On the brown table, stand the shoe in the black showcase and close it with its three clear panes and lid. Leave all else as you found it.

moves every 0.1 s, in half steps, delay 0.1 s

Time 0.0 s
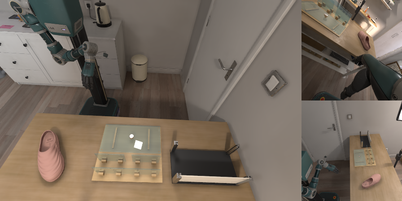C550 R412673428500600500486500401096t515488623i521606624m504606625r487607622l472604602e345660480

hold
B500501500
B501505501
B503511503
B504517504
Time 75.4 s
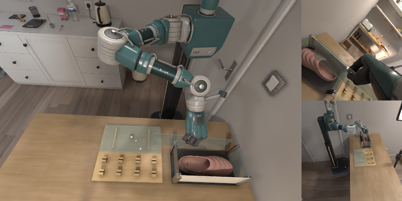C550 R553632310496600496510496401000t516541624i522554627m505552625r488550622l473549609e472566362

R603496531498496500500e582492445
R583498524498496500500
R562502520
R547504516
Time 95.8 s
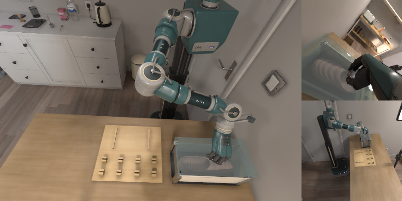C550 R581656301496600502496502400019t515529624i521562625m504563626r487557622l473559609e504587344

R501514496
R502508500500500502500
R502506502
R503508504
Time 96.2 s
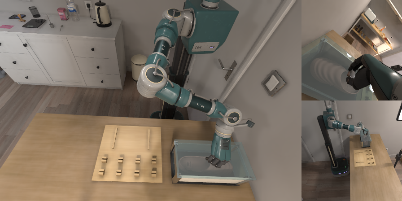C550 R581660299495600504495503400019t515529624i521562625m504563626r487557622l473559609e506589344

R503510504
R500512502
R500512502
hold
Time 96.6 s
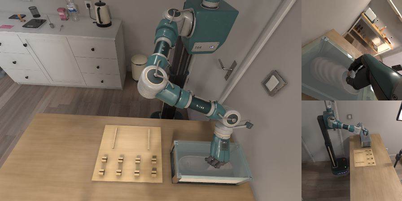C550 R581663299495600504495503400019t515529624i521562625m504563626r487557622l473559609e507590344

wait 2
R503502504t501508498i500495499m500496499
Rt500503500i500498500m500499500
Rt500499500i500501500m500501500r500501500l500501500
Rt500499500i500501500m500501500r500502500l500502500
Rt500498500i500502500m500502500r500503500l500503500
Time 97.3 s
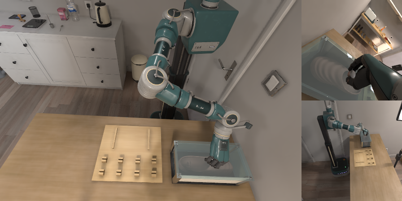C550 R581663300495600503495503400021t515528624i521563626m504565626r487557622l473559609e507591345

Rt500497500i500503500m500502500r500503500l500503500
Rt500495500i500507500m500506500r500507500l500507500
Rt500490500i500514499m500511499r500515500l500513500
Rt500491500i500513500m500510499l500512500
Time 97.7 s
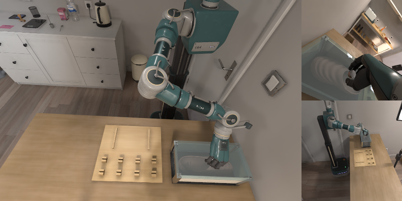C550 R581663300495600503495503400030t515524624i521568625m504569626r487563622l473565610e507591345

Rr500511500l500512500
Ri500502500r500506500
hold
hold
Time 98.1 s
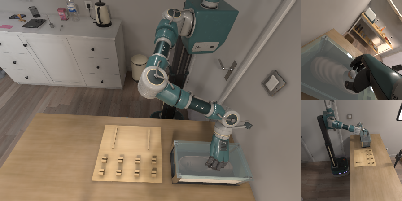C550 R581663300495600503495503400047t515516624i521578625m504577625r487577622l473579610e507591345

hold
R500496502
R500478502e497484496
R503458504e495474495
R504440510e491466495
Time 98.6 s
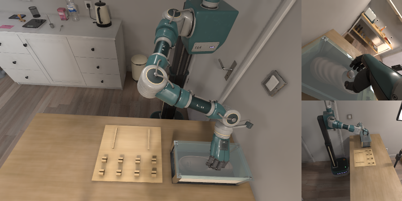C550 R581660299495600503495503400047t515516624i521578625m504577625r487578622l473580610e506590344

R504428522498500498500
R503422542497500496500
R503426564497500496500
R504432572497498496500
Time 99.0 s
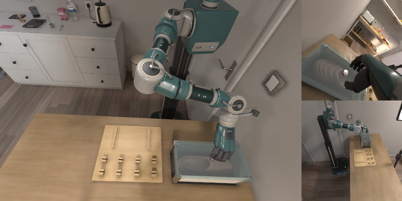C550 R581646306497600502495502400047t515516624i521578625m504577625r487578622l473580610e503583344

R504442568497498496500e482474503
R503456554499500496500e488480502
R503468538500500498500e494486501
R503484520e498494500
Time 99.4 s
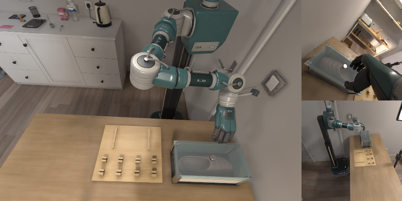C550 R581635318500600500496500400047t515516624i521578625m504577625r487578622l473580610e500578345

R503494508e500498500
Re498500500
hold
hold
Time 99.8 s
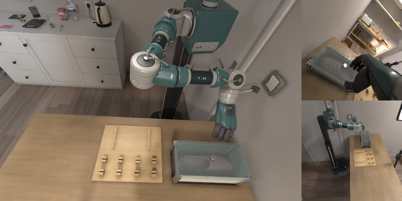C550 R581633319500600500496500400047t515516624i521578625m504577625r487578622l473580610e499577345

hold
hold
hold
hold
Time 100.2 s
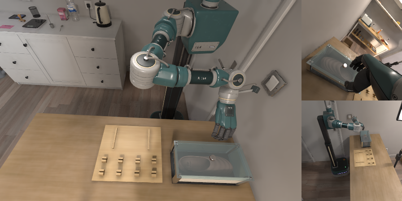C550 R581633319499600500496500400047t515516624i521578625m504577625r487578622l473580610e499577345

hold
hold
hold
hold
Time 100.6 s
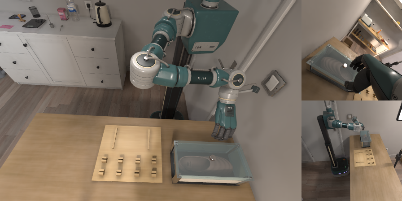C550 R581633319499600500496500400047t515516624i521578625m504577625r487578622l473580610e499577345

done
